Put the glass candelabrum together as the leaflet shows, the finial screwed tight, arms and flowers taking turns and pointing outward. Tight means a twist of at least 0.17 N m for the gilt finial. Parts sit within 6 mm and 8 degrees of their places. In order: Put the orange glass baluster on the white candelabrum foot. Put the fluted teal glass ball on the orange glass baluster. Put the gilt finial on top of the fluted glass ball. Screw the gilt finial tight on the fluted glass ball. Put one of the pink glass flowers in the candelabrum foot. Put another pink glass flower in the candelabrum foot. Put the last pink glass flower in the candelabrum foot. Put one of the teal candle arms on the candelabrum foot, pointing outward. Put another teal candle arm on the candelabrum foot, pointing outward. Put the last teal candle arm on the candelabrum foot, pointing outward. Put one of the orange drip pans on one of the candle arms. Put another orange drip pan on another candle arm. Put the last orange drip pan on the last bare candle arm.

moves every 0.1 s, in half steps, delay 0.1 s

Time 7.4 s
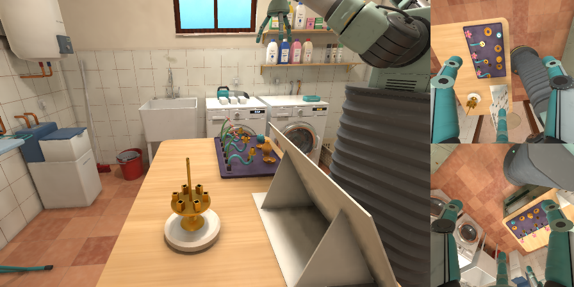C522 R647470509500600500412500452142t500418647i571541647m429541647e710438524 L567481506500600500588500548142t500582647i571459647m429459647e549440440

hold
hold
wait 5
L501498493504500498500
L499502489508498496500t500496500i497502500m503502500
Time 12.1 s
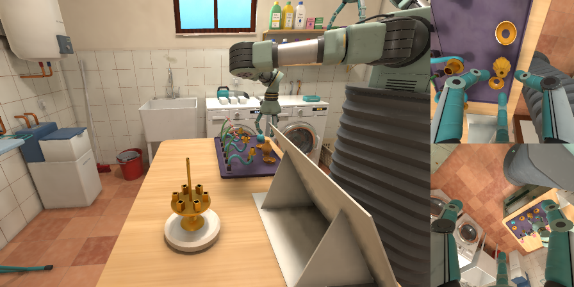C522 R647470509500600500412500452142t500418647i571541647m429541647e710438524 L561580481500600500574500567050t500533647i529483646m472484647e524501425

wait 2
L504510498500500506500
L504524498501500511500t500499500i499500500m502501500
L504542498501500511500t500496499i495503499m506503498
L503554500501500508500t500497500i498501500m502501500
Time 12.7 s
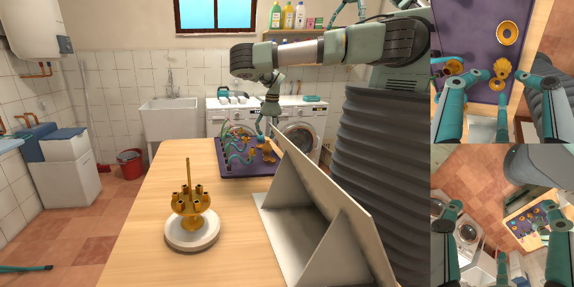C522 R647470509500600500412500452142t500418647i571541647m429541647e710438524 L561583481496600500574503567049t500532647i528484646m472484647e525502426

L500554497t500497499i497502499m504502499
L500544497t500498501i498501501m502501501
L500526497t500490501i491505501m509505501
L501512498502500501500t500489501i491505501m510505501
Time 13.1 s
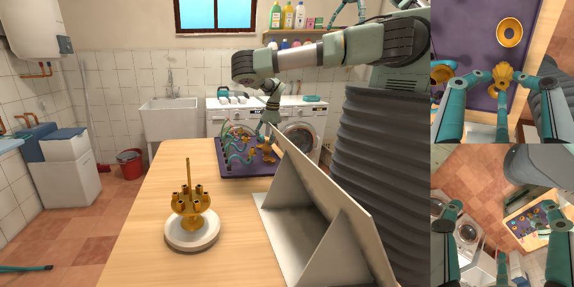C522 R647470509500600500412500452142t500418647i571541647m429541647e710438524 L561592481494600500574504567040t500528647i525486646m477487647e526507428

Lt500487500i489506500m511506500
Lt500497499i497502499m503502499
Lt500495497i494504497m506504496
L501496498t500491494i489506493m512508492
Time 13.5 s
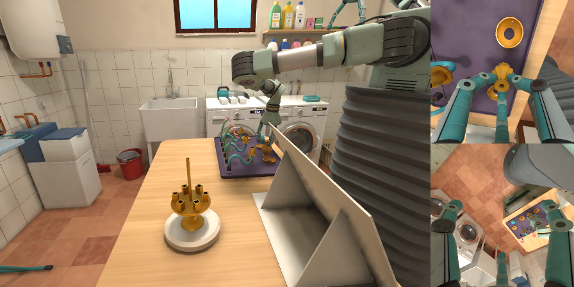C522 R647470509500600500412500452142t500418647i571541647m429541647e710438524 L561593481493600501574504567022t500519647i517490647m484490648e526508428

L501486498t500493496i491505495m509506494
L501474498m508506495
L501464498i493504496
L501462498
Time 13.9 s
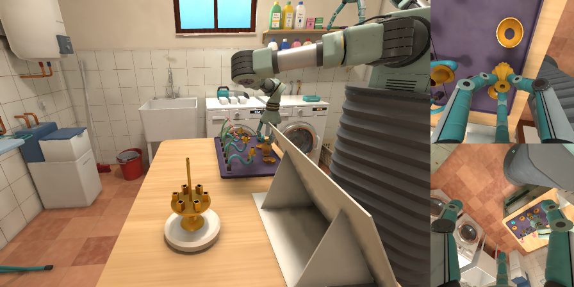C522 R647470509500600500412500452142t500418647i571541647m429541647e710438524 L561591481493600501574504568019t500518646i515491646m485491646e526507428

L503470500t500492497i494505497
Lt500491497i494506497m508506496
Lt500489496i492507496m509507496
Lt500489495i491508495m509507495
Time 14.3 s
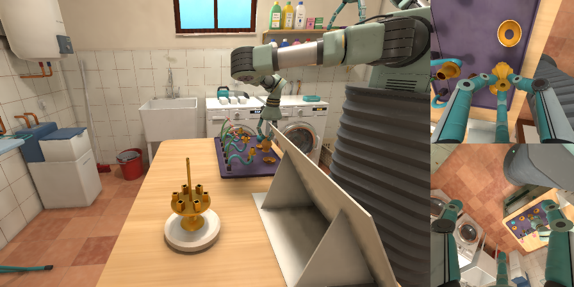C522 R647470509500600500412500452142t500418647i571541647m429541647e710438524 L561587481493600501574504567019t500519646i514490646m487492645e525504427

hold
Lm509508495
L501488496500498500500
L498474490
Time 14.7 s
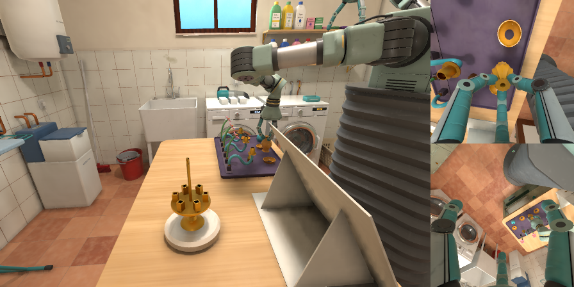C522 R647470509500600500412500452142t500418647i571541647m429541647e710438524 L561587481493600501574504567018t500518646i514490646m487492645e525504427

L487456476502492501500
L472440455502486501500i492509495m508508495
L458430435503478500500
L446426418503472500500
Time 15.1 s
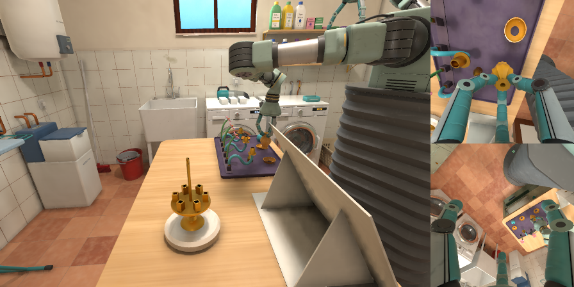C522 R647470509500600500412500452142t500418647i571541647m429541647e710438524 L558580477493600501570504571018t500519646i515491646m487492645e524501423

L440426407504470501500
L438426400504468501500
L436428399504466501500
L436432399503466500500
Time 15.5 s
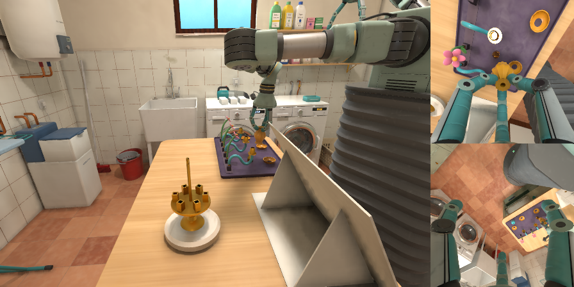C522 R647469509500600500412500452142t500418647i571541647m429541647e710438524 L547568462493600503556502583018t500519646i515491646m487492645e520494403

L435436398503466500500
L436438396503468500500
L436440393503466500500i492510495
L437442392503466500500
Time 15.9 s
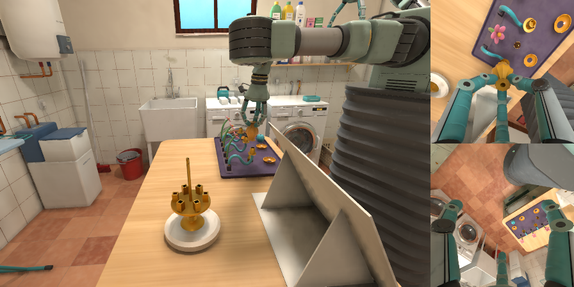C522 R647470509500600500412500452142t500418647i571541647m429541647e710438524 L535558445492600504539500592018t500519646i515491646m487492645e522491378

L436444390503466500500
L434446392503466500500i492509495m506508496
L434446392503466500500
L434446392503466500500e552520413
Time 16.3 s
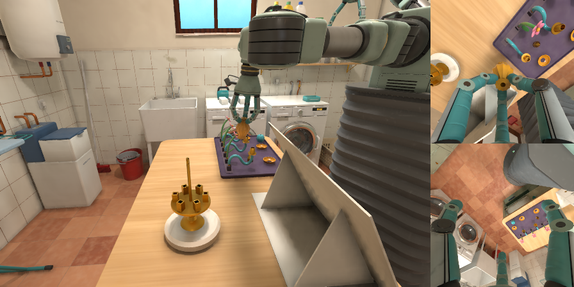C522 R647470509500600500412500452142t500418647i571541647m429541647e710438524 L524549426492600504520497598018t500519647i515492646m487492645e529493356

L436446390503466500500e551520425
L436448390503466500500e547516435
L436448390503466500500e542510447
L436450390501466498500e536504457
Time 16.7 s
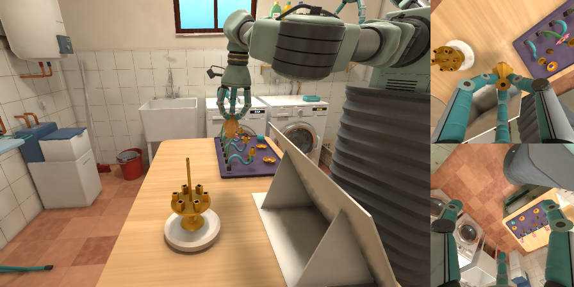C522 R647469509500600500412500452142t500418647i571541647m429541647e710438524 L512540408492600505500495600018t500519647i515492646m487493645e539496341

L436450390501466498500
L434450392501466498500
L433450391501466498500
L433448391500466497500t500488494i493509495m505507496
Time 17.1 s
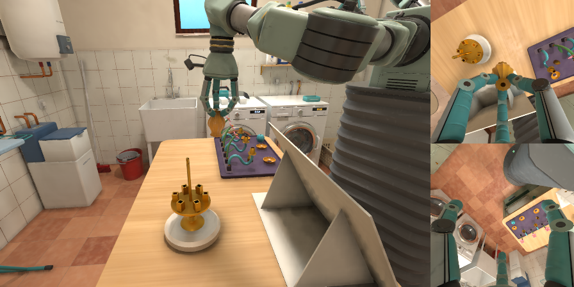C522 R647470509500600500412500452142t500418647i571541647m429541647e710438524 L501532390493600505480494598018t500519647i515492646m487493645e545496334

L436450396498468496500
L441454406497472495500e502450501
L452462420497476495500e498448506
L461470438497480495500e494456510
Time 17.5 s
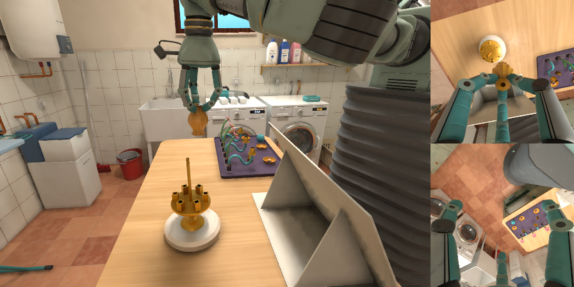C522 R647470509500600500412500452142t500418647i571541647m429541647e710438524 L489525373495600504463495593018t500519646i515492646m487493645e547490332

L471480454495484496500e492470512
L480490468497490497500e490476512
L488500477497494497500
L495504488498496499500t500487494i494510495m504507497
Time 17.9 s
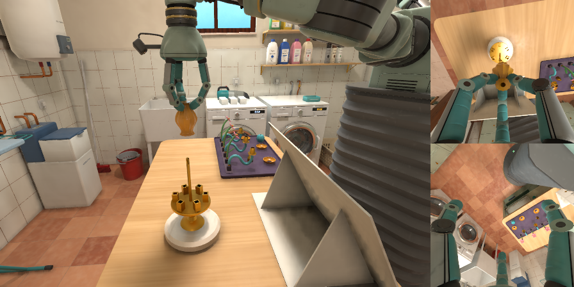C522 R647469509500600500412500452142t500418647i571541647m429541647e710438524 L484523365498600502455498589018t500519646i515492646m487493645e546483333

L500504494
hold
L504498498
hold
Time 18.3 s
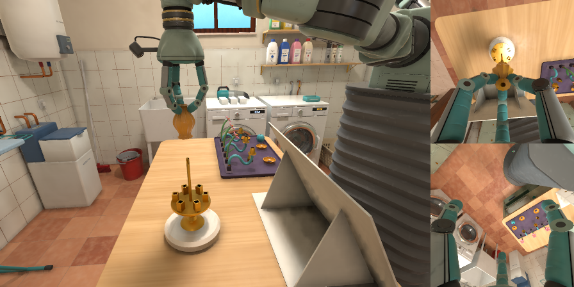C522 R647470509500600500412500452142t500418647i571541647m429541647e710439524 L483524364498600501454498589018t500519646i515492646m487493645e546483334

hold
hold
hold
hold
L506496500
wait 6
L504508498502500501500
L504522498
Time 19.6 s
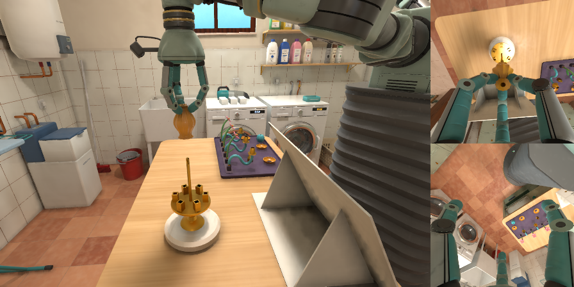C522 R647470509500600500412500452142t500418647i571541647m429541647e710439524 L484524364498600501454498589018t500519646i515492646m487493645e546483333

L505538497
L505546497
L504544498500500503500
L504536498
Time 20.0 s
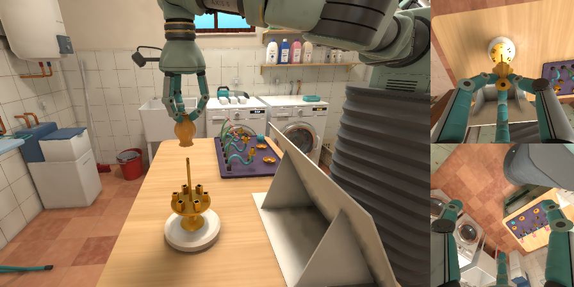C522 R647470509500600500412500452142t500418647i571541647m429541647e710439524 L484530364498600501454498589018t500519646i515492646m487493645e547485332

L504526501
L504520501
L504514501m503507498
L504512498
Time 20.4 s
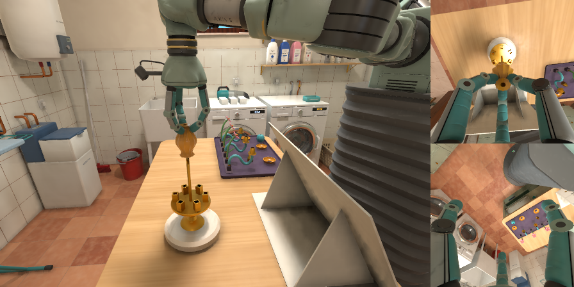C522 R647470509500600500412500452142t500418647i571541647m429541647e710439524 L484536364497600502454497589018t500519646i515492646m487493645e548488331

L504510498
L503510497
L503510500
L503508500
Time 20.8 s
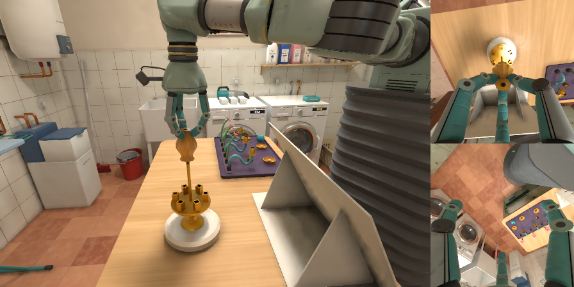C522 R647470509500600500412500452142t500418647i571541647m429541647e710439524 L484538364497600502454497589019t500519646i515492646m486493646e548489331

L503504500
hold
hold
hold
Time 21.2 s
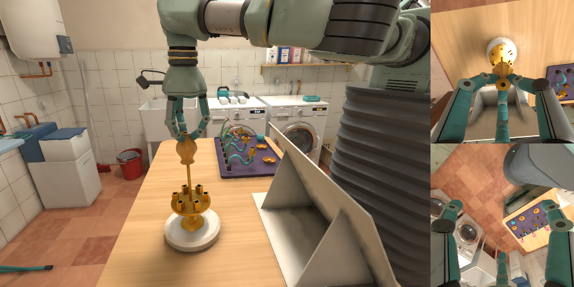C522 R647470509500600500412500452142t500418647i571541647m429541647e710439524 L484540364497600502454497589019t500519646i515492646m486493646e548489331

L504510498
L504528498e497518500
L504550498e498526499
Re497500497 L504566498e499532502
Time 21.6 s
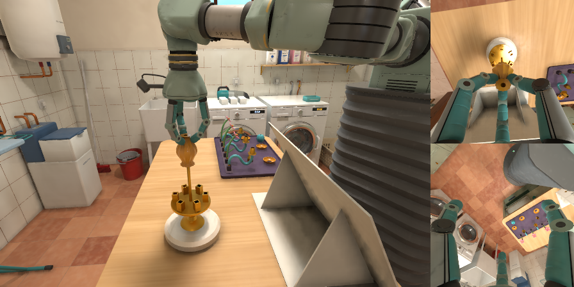C522 R647470509500600500412500452142t500418647i571541647m429541647e710439524 L484542364496600502454497589019t500519646i516492645m486493646e548490331

L503590497t500489496i487505495m512506494
L501606493
L498580496i483503493m511502495
L504564495
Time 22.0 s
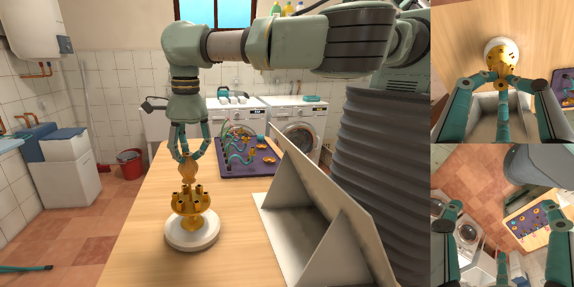C522 R647470509500600500412500452142t500418647i571541647m429541647e710439523 L484555364497600502454497589018t500516645i519493646m486495646e548495331

L507552495i485506492m513503493
L508556494e495524506
L504566493i485506494m514504494
L501570493
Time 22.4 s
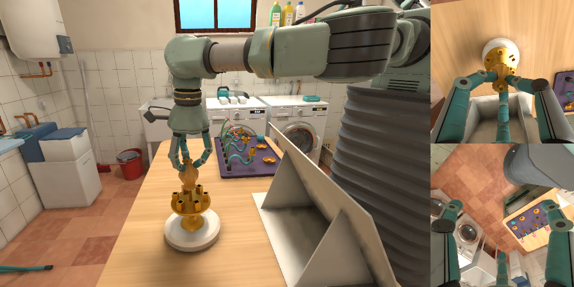C522 R649470510499600500412499452142t500418647i571541647m429541647e710438523 L484560365495600502454496589021t500516645i522491645m485495644e548497331

L499566489
hold
Lt500491496i486507495m507502497
Li489508495m510502496
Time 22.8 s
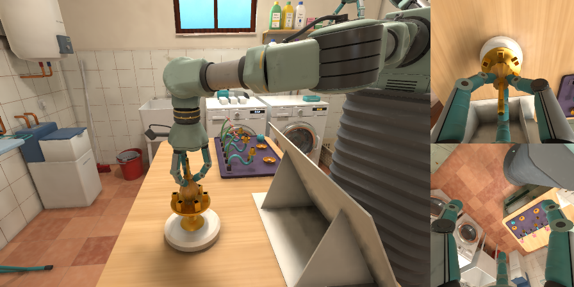C522 R646470509500600500412500452142t500418647i571541647m429541647e709438524 L484569364498600502454497588018t500516646i517489646m486496644e548500331

Li490509494
Lt500491495i490510494m511502495
Lt500492496i491508496m509502496
Lt500496498i496503498m503501498
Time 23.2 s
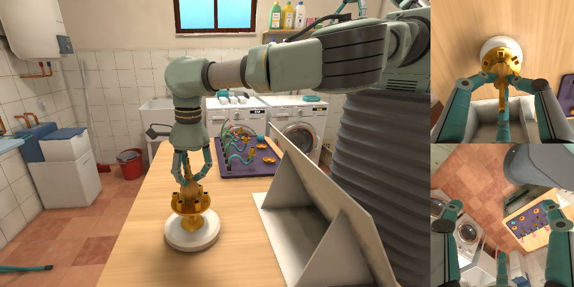C522 R647470509500600500412500452142t500418647i571541647m429541647e710438524 L484569364497600502454497589018t500517646i519491646m488496644e548500331

Lt500501500i499499500m499500500
L501496496t500502500i501498500m498499500
Lt500502500i503498500m498498500
Lt500503500i504498500m497497500
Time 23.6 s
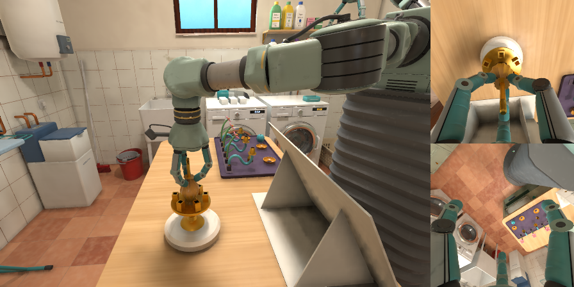C522 R647470509500600500412500452142t500418647i571541647m429541647e710438524 L484569364497600502454497589022t500520646i519489646m485496645e548500331

Lt500508500i506497500m492492501
Lt500508500i504498500m492492502
Lt500505500
Lm497497501
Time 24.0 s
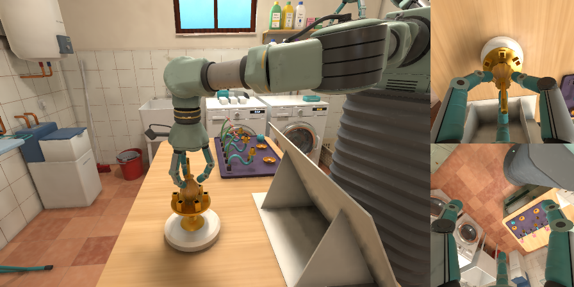C522 R647470509500600500412500452142t500418647i571541647m429541647e710438524 L484569364497600502454497589038t500528646i524486646m477489646e548500331

Lt500501500i501499500m498497500
L503482500
L504466498t500503500i502498500m497498500
L504438498i503498500m497498500
L506418500
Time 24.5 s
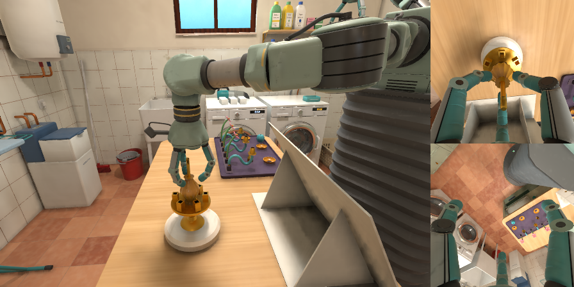C522 R647470509500600500412500452142t500418647i571541647m429541647e710438524 L484567364497600502454497589043t500530646i525485647m475485646e548499331

L512408508t500501500e498472499
L517412520498500499500e495476503
L531424547496500499500e491482508
L543436576t500501500i501500500m499499500e481484516
